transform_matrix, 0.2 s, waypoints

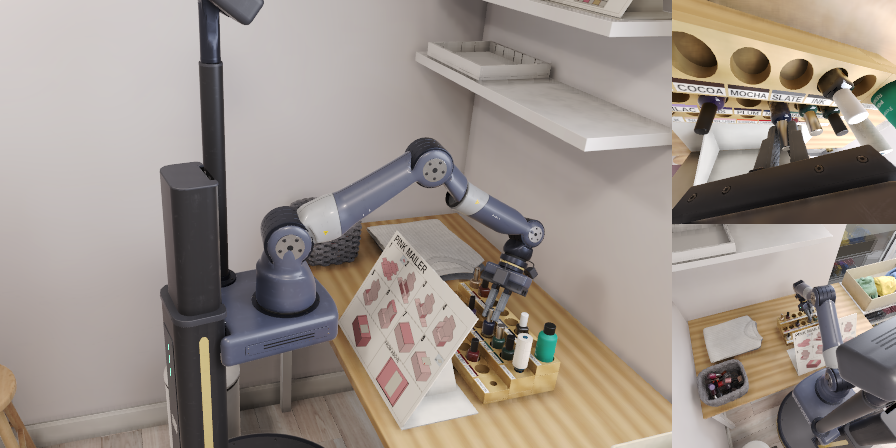R 529 -203 119, -50 -20 -84, 37 -93 0, 15. Base. Camera -482 -1271 1034, 42 80 -44, 89 -45 4
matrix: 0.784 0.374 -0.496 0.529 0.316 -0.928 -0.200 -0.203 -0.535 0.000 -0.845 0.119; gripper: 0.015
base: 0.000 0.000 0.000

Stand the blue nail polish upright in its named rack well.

matrix: 0.784 0.374 -0.495 0.530 0.316 -0.928 -0.200 -0.203 -0.534 0.000 -0.845 0.113; gripper: 0.009
